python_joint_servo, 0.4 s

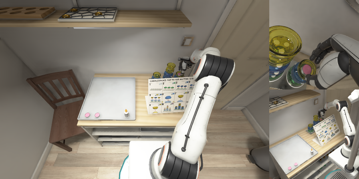R joints 25 45 73 13 31 -38, 794 -284 158, 1 0 -100, 98 -18 1, 46, tips 22 32 177, 33 100 178, 9 100 178, -14 57 94, -30 55 85. Torso joints 586. Base. Head 0 50. Camera 19 155 828, 64 0 -77, 0 -100 0
arm.servo_j([0.440, 0.784, 1.282, 0.223, 0.534, -0.667])
arm.gripper.move(0.046)
arm.move_thumb(0.022, 0.032, 0.177)
arm.move_index(0.033, 0.100, 0.178)
arm.move_middle(0.009, 0.100, 0.178)
arm.move_ring(-0.014, 0.057, 0.094)
arm.move_little(-0.030, 0.055, 0.085)
torso.move(0.586)
base.move(0.000, 0.000, 0.000)
head.move(-0.001, 0.881)

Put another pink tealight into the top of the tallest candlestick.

arm.servo_j([0.438, 0.766, 1.269, 0.191, 0.569, -0.651])
arm.move_ring(-0.014, 0.058, 0.094)
arm.move_little(-0.030, 0.056, 0.084)
